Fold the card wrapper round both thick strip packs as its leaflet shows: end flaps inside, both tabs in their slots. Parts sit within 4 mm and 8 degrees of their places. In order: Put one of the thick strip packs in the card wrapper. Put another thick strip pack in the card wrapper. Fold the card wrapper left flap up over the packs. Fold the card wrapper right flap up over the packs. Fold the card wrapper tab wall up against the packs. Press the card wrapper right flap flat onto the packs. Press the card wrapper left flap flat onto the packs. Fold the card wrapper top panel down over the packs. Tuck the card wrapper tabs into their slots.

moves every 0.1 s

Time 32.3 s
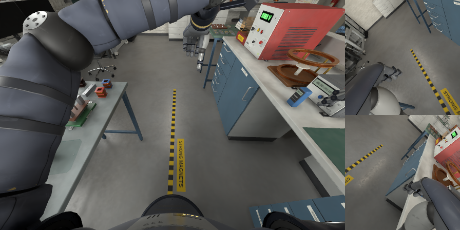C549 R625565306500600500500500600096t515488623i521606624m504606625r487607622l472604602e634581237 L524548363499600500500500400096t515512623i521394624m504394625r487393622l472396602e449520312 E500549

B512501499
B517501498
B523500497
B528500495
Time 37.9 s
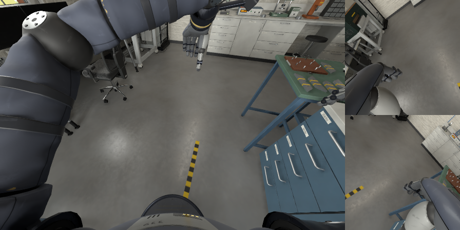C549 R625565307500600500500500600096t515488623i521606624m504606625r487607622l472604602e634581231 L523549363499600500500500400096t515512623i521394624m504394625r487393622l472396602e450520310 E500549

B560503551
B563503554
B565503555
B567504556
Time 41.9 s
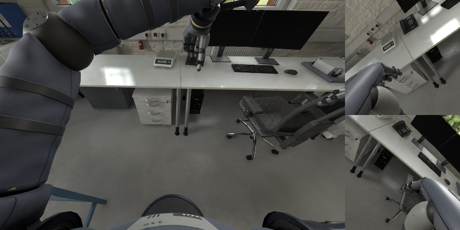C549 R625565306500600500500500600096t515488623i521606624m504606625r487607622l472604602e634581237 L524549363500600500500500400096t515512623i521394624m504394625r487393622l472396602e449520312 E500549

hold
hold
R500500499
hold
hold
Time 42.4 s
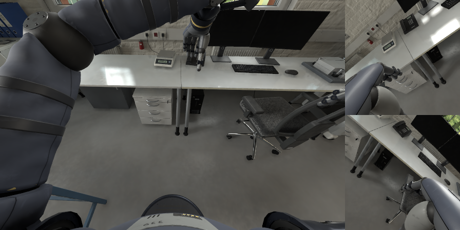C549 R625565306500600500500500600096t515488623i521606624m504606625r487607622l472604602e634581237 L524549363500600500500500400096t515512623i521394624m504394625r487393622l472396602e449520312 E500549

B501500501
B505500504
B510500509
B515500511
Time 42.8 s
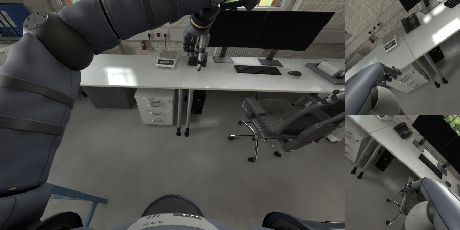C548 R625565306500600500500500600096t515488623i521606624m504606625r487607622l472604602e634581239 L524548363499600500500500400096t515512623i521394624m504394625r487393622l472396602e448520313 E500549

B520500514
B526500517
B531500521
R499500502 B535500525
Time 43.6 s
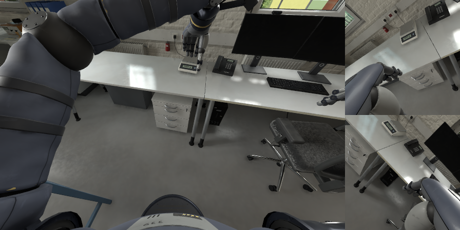C549 R625565307500600500500500600096t515488623i521606624m504606625r487607622l472604602e634581237 L523548363499600500500500400096t515512623i521394624m504394625r487393622l472396602e448520312 E500549

L499501501 B555501547
R499500501 B559502553
B561502557
B564503558
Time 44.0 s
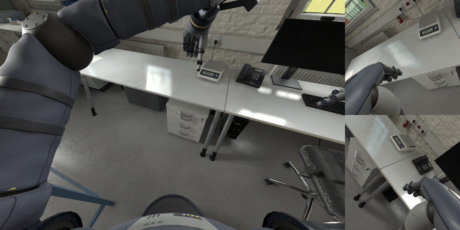C549 R625565307500600500500500600096t515488623i521606624m504606625r487607622l472604602e634581237 L523549363499600500500500400096t515512623i521394624m504394625r487393622l472396602e448520312 E500549

R498499501 B566503561
B568503563
L498500501 B569504564
B571504566
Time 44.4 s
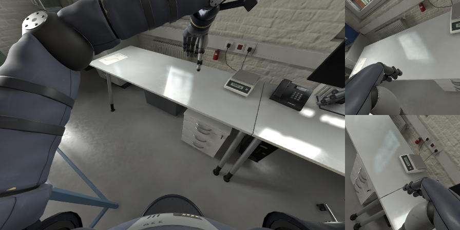C549 R625565307500600500500500600096t515488623i521606624m504606625r487607622l472604602e634580237 L523549363499600500500500400096t515512623i521394624m504394625r487393622l472396602e448520312 E500549

B572504565
B572504565
B572505566
B572505566
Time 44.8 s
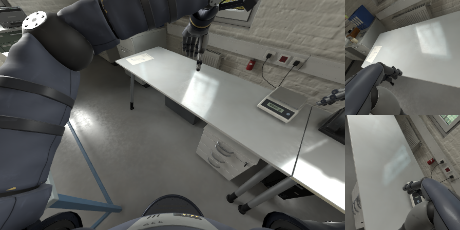C549 R625565307500600500500500600096t515488623i521606624m504606625r487607622l472604602e634580237 L523549363499600500500500400096t515512623i521394624m504394625r487393622l472396602e448520312 E500549

L498499499 B571504563
B570504562
B569504563
B567504561
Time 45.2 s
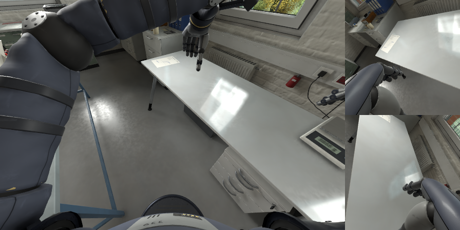C549 R625565307500600500500500600096t515488623i521606624m504606625r487607622l472604602e634580237 L523549363499600500500500400096t515512623i521394624m504394625r487393622l472396602e448520312 E500549

B564504558
B562504556
B559504553
B556503549
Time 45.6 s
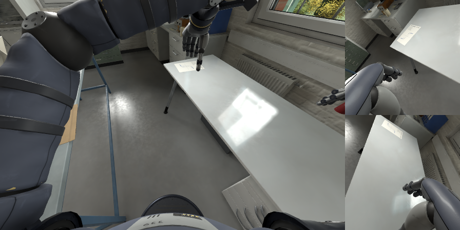C549 R625565307500600500500500600096t515488623i521606624m504606625r487607622l472604602e634580237 L523549363500600500500500400096t515512623i521394624m504394625r487393622l472396602e448520312 E500549

B553503546
R500499498 B549503543
L500500499 B545503539
B541502534
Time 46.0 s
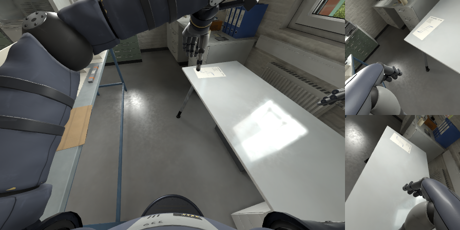C549 R625565307500600500500500600096t515488623i521606624m504606625r487607622l472604602e634580241 L523549363500600500500500400096t515512623i521394624m504394625r487393622l472396602e447520313 E500549

L500499498 B536502530
B532502526
B527501520
R500499498 B522501514
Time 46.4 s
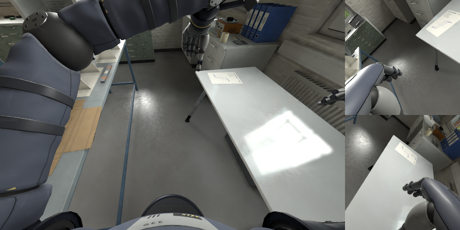C549 R625565307500600500500500600096t515488623i521606624m504606625r487607622l472604602e635580236 L524549363500600500500500400096t515512623i521394624m504394625r487393622l472396602e449520311 E500549

R501500497 L501499498 B517501511
B511501508
R500499498 L501499498 B506501504
B503501502
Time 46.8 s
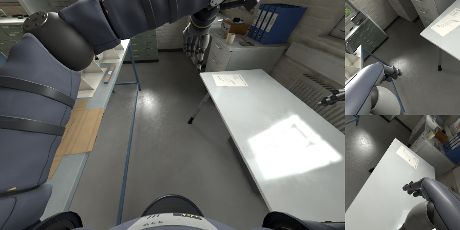C549 R625565306500600500500500600096t515488623i521606624m504606625r487607622l472604602e634581237 L524549363500600500500500400096t515512623i521394624m504394625r487393622l472396602e449520311 E500549

B506501501
B513501501
B521501499
B529500495
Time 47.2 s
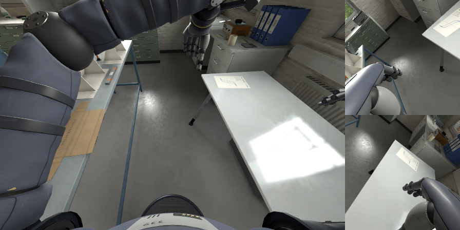C548 R625565307500600500500500600096t515488623i521606624m504606625r487607622l472604602e634581240 L524548363499600500500500400096t515512623i521394624m504394625r487393622l472396602e449520314 E500549

B537500492
B544500491
B549499491
B554499491
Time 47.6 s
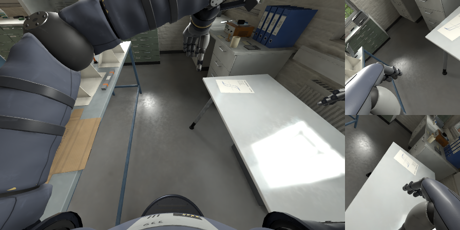C548 R625565306500600500500500600096t515488623i521606624m504606625r487607622l472604602e634581240 L524549363499600500500500400096t515512623i521394624m504394625r487393622l472396602e449520315 E500549

B559499493
B563498493
B566498494
B568498497
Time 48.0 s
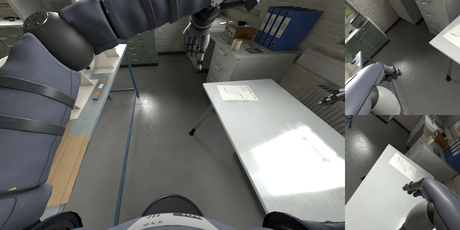C549 R625565306500600500500500600096t515488623i521606624m504606625r487607622l472604602e634581237 L524549363500600500500500400096t515512623i521394624m504394625r487393622l472396602e449520312 E500549

B569498498
B569498498
B569499500
B567499501
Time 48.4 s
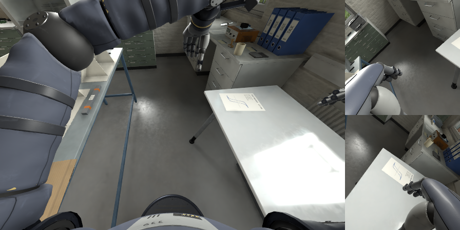C549 R625565306500600500500500600096t515488623i521606624m504606625r487607622l472604602e634581237 L524549363499600500500500400096t515512623i521394624m504394625r487393622l472396602e449520312 E500549

B564499501
B560499501
B556499501
B550499501
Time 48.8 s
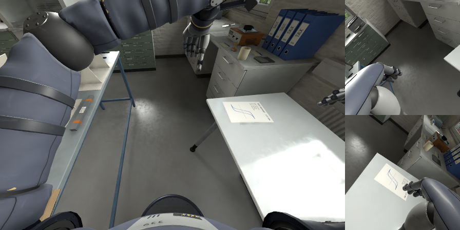C549 R625565306500600500500500600096t515488623i521606624m504606625r487607622l472604602e634581236 L524549363500600500500500400096t515512623i521394624m504394625r487393622l472396602e449520311 E500549

B544499501
B538499502
B532499502
B524499502
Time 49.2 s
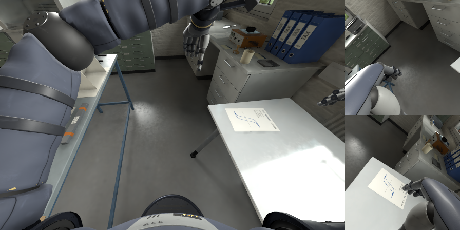C549 R625565306500600500500500600096t515488623i521606624m504606625r487607622l472604602e634581236 L524549363500600500500500400096t515512623i521394624m504394625r487393622l472396602e449520311 E500549

B516499502
B508499501
B502499502
B499499505
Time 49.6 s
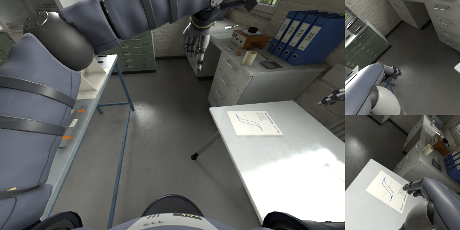C549 R625565306500600500500500600096t515488623i521606624m504606625r487607622l472604602e634580237 L524549363499600500500500400096t515512623i521394624m504394625r487393622l472396602e449520311 E500549

B499499511
B500499517
B500499525
L498500501 B500499532
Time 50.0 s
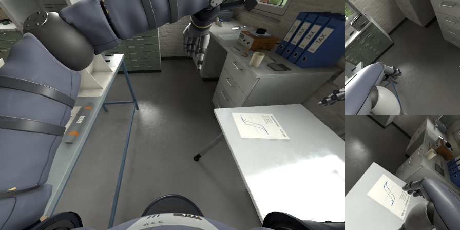C549 R625565306500600500500500600096t515488623i521606624m504606625r487607622l472604602e634581237 L524549363499600500500500400096t515512623i521394624m504394625r487393622l472396602e449520312 E500549

B500499538
R498499500 B500499543
B500499549
B500499554
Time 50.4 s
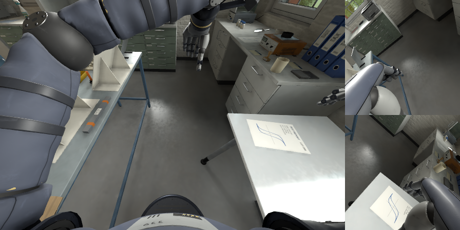C549 R625565307500600500500500600096t515488623i521606624m504606625r487607622l472604602e634580240 L524549363499600500500500400096t515512623i521394624m504394625r487393622l472396602e447520311 E500549

B500499559
R499500500 L498500500 B501499563
B501499568
B501499572
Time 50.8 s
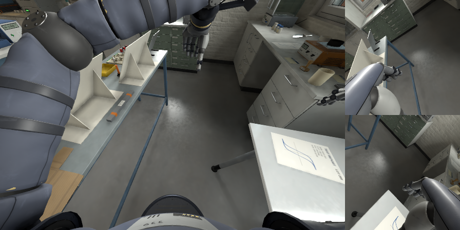C549 R625565307500600500500500600096t515488623i521606624m504606625r487607622l472604602e634580237 L523549363499600500500500400096t515512623i521394624m504394625r487393622l472396602e448520312 E500549

B500499574
R499499500 B500499577
B501499579
B501499580
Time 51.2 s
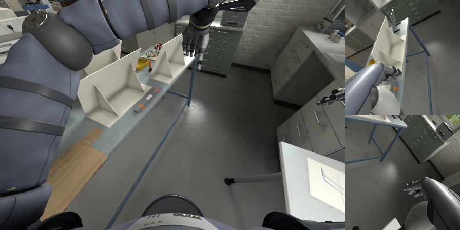C549 R624565307500600500500500600096t515488623i521606624m504606625r487607622l472604602e634580237 L523549363500600500500500400096t515512623i521394624m504394625r487393622l472396602e448520312 E500549

B501499582
R500500500 L499500500 B501499583
B501499583
B501499583
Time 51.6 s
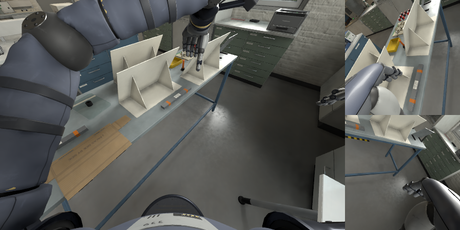C549 R625565307500600500500500600096t515488623i521606624m504606625r487607622l472604602e634580237 L523549363500600500500500400096t515512623i521394624m504394625r487393622l472396602e448520312 E500549

B501499582
B501499580
B501499578
B501498576
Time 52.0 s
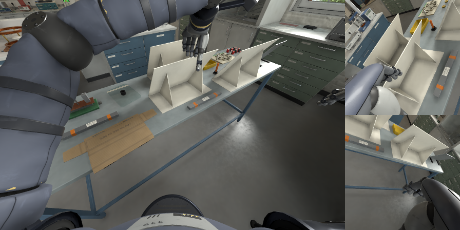C549 R625565307500600500500500600096t515488623i521606624m504606625r487607622l472604602e634580241 L523549363500600500500500400096t515512623i521394624m504394625r487393622l472396602e446520310 E500549

B502498573
B502498569
B501498567
B501498563
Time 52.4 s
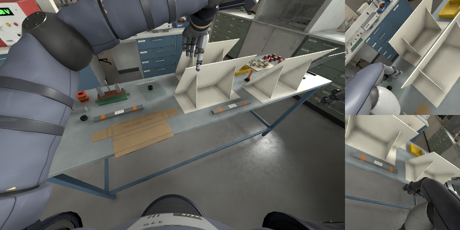C549 R625565307500600500500500600096t515488623i521606624m504606625r487607622l472604602e634580237 L523549363500600500500500400096t515512623i521394624m504394625r487393622l472396602e448520312 E500549

L500499499 B501498556
L501499499 B502498552
R501500499 B502498547
B502498542
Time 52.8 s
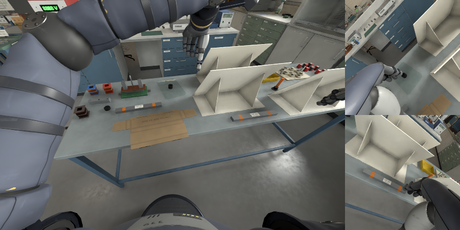C549 R625565307500600500500500600096t515488623i521606624m504606625r487607622l472604602e634580239 L523549363500600500500500400096t515512623i521394624m504394625r487393622l472396602e447520311 E500549

B501498536
B501498530
B501498524
R501500499 L501500499 B501498517
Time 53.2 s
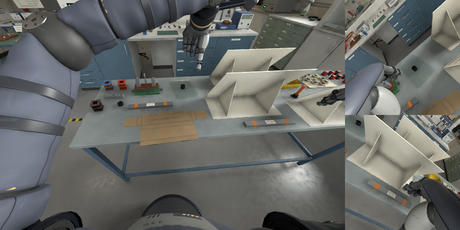C549 R625565307500600500500500600096t515488623i521606624m504606625r487607622l472604602e635580238 L523549363500600500500500400096t515512623i521394624m504394625r487393622l472396602e448520311 E500549

R501500499 L502500500 B501498511
hold
R500500499
hold
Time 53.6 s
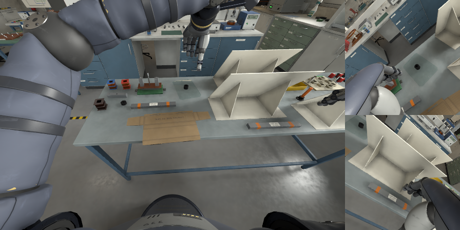C549 R625565306500600500500500600096t515488623i521606624m504606625r487607622l472604602e634581237 L524549363500600500500500400096t515512623i521394624m504394625r487393622l472396602e449520312 E500549

hold
hold
R502506506t500507501i500493501m500492500r500493500l500495503e500500496 L491505503t500493501i500507501m500508500r500508500l500505503 B500500500
R504513512t500512501i500488501m500488500r500488500l500491505e501498491 L483511506500499500500t500489501i500512501m500512500r500512500l500509505
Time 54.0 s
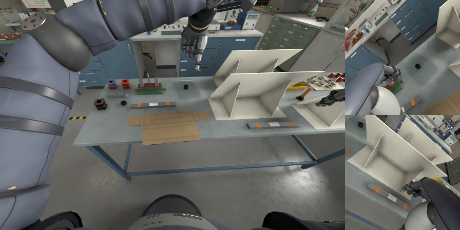C549 R625567308500600500500500600095t515492624i521601625m504602625r488603622l472602604e634581236 L521550364499600500500500400095t515508624i521399625m504398625r488398622l472398604e447520312 E500549

R505518516500499500500t500512501i500487501m500488500r500488500l500491504e500500492 L476515509t500488501i500513501m500512500r500512500l500509504
R506521518t500512500i500489500m500488500r500488500l501490504 L472518511500499500500t500488500i500511500m500512500r500512500l501510504
R507524520t500512500i500489500m500488500r500488500l501492503 L469521512500498500500t500488500i500511500m500512500r500512500l501508503
R508526522t500504500i500501500m500497500r500494500l500493502 L467523512t500496500i500499500m500503500r500506500l500507502
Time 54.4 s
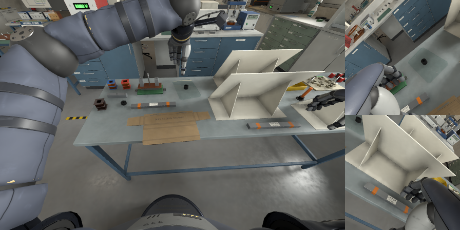C549 R629577316500600499499500600064t515507624i521586626m504586625r488587622l473590609e634581234 L509559368500600500503500400064t515493624i521414626m504414625r488414622l473410609e437525314 E500549

R508527524501499500500t500509500i500496500m500498500r500494500l500494501 L465524513500499500500t500491500i500504500m500502500r500506500l500507501
R508528524t500503500m500497500r500497500l500497500 L463525514500498500500t500497500m500503500r500503500l500503500
R507528526500499500500t500504500i500497500m500495500r500496500l500498500e500501506 L462525514t500496500i500503500m500505500r500504500l500502500
R507529528i500496500m500495500r500498500 L463525514499498500500t500499500i500504500m500505500
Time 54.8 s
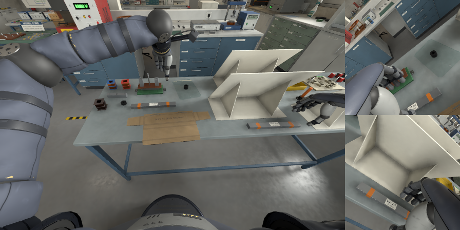C549 R632590328499600499497501600057t515512624i521584626m504583625r488582622l472585609e634581235 L492570375500600500505500400057t515489624i521416626m504417625r488418622l472415609e423531313 E500549

R508528526501499499500t500511499i500495499m500498499l500499500 L465525515t500489499i500505499m500502499r500501500
R509526522t500501500i500498500m500499500 L468525514500498500500t500499500i500502500m500501500
R508524521501499500500i500499500 L470521512i500501500
R506521521t500495500i500501500 L472518511500499500500i500499500
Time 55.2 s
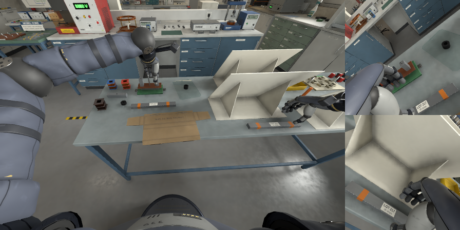C549 R636601338500600499496501600052t515514624i521581625m504582625r488582622l472584609e635579239 L478580381500600500507500400053t515486624i521419625m504418625r488418622l472416609e413538311 E500549

R505517518 L476515509500499500500
R504514514 L481512506
R502507508 L489507503
R501502503
